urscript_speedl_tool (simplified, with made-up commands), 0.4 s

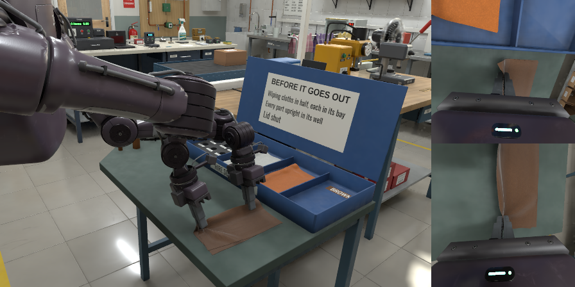R -21 538 772, 33 94 -5, 58 -25 -78, 2. L 117 539 866, 20 97 -16, 58 -24 -78, 2. Base. Camera 562, 1 37 93, 100 -3 0

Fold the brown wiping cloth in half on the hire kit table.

right: speedl(in_tool([0.007, 0.002, -0.007, 0.00, 0.01, 0.00]), a=5)
right: rq_move(255)
left: speedl(in_tool([0.000, 0.000, 0.000, 0.00, 0.00, 0.00]), a=5)
left: rq_move(248)
set_base([0.000, 0.000, 0.000])
